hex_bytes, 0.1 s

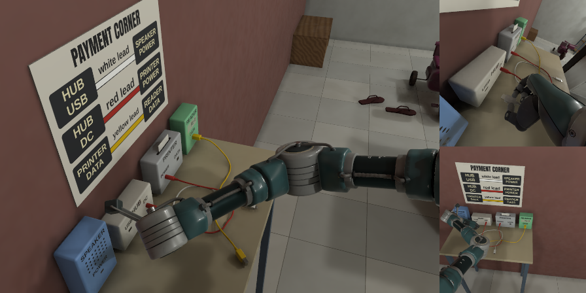R -142 672 531, -32 94 11, 32 0 95, 5, tips 19 32 107, 18 59 109, 6 45 63, -10 42 56, -22 41 51. Base. Camera 702, 0 61 79, 100 0 0

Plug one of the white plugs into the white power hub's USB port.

86680681481D7F480BFFF800800800800800800800800800800800800800800800800800800
